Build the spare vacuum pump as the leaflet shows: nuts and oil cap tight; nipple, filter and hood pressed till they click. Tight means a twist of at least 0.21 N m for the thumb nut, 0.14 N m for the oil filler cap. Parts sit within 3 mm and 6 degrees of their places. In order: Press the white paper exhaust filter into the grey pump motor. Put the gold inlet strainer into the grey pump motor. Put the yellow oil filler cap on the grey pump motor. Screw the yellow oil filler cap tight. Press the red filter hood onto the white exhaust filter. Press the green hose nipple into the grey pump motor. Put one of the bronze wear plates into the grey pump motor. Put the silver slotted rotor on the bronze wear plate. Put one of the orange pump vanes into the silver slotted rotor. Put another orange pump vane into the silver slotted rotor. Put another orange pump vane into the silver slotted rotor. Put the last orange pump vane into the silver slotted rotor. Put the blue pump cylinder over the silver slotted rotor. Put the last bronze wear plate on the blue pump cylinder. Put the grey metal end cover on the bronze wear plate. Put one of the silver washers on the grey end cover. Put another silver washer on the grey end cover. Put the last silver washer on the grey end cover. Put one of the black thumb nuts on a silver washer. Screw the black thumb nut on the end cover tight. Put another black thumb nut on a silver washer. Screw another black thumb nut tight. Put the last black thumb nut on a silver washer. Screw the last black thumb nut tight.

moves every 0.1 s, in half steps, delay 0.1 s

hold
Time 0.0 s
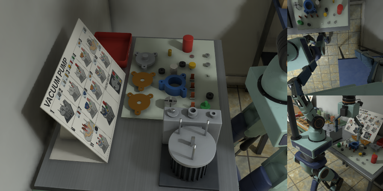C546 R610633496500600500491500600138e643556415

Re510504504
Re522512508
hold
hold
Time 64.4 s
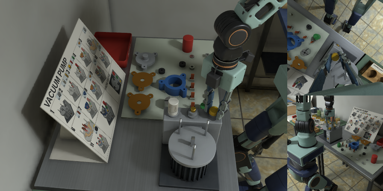C546 R548675396500600500570500429040e612548412

hold
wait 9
R500500500500488500500
R500500500500464500500
R500500500500446500500
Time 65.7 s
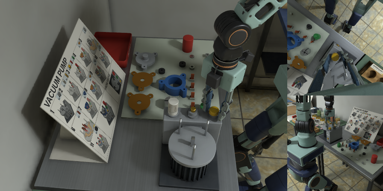C546 R548675396500600500576500435041e612548412

R500500500500440500500
R500500500500438500500
R498500499500440500500
R498500499500440500500
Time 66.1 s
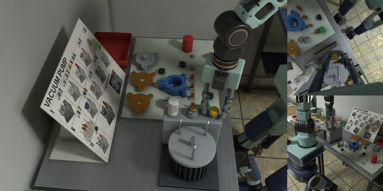C546 R547675396500600500597500474041e612548412

R500500500500438500500
R500500500500438500500
R500500500500438500500
R500500500500440500500
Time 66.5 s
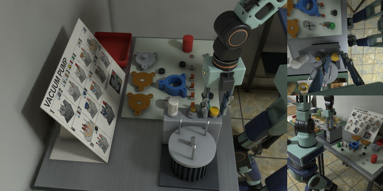C546 R547675396500600500598500521041e612548412

R500500500500440500500
R500500500500438500500
R500500500500438500500
R500500500500440500500
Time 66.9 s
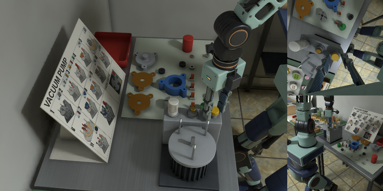C546 R547675396500600500578500563041e612548412

R500500500500440500500
R500500500500440500500
R499500502500440500500
R500500503500440500500
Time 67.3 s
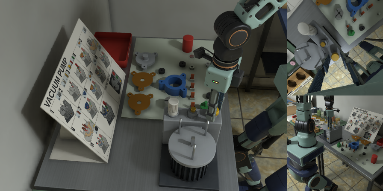C546 R547675396500600500542500591041e612548413

R500500500500440500500
R501500498500438500500
R500500500500440500500
R500500500500438500500
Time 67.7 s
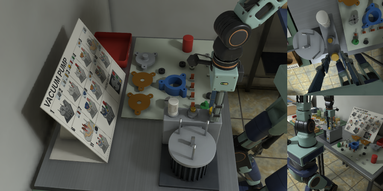C546 R547675396500600500497500600041e612548413

R500500500500438500500
R500500500500438500500
R500500500500442500500
R500500500500440500500
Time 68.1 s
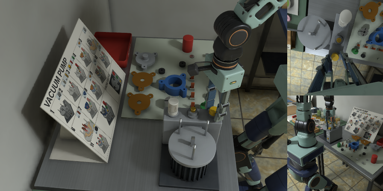C546 R547675396500600500452500588041e612548413

R500500500500450500500
R500500500500474500500
hold
hold
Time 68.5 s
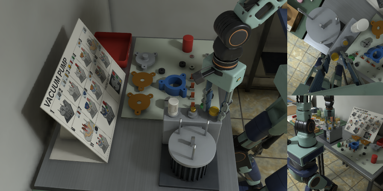C546 R547675396500600500429500571041e612548413

hold
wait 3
R498500499500500500460
hold
R500500500
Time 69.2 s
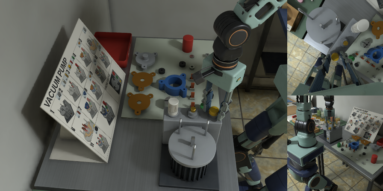C546 R547675396500600500429500571028e611548413

hold
hold
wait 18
R500500500500516500500
R500500500500546500500
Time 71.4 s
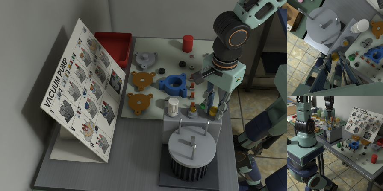C546 R547675396500600500430500572026e612548413

R500500500500570500500
R500500500500578500500
R500500500501578498500
R500500500501578498500
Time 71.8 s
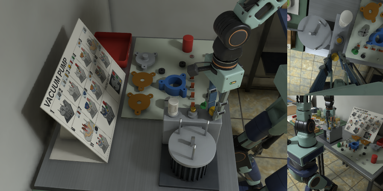C546 R547675396500600500475500597026e611548413

R500500500500580500500
R502500501500578500500
R500500500500576500500
R500500500500580500500
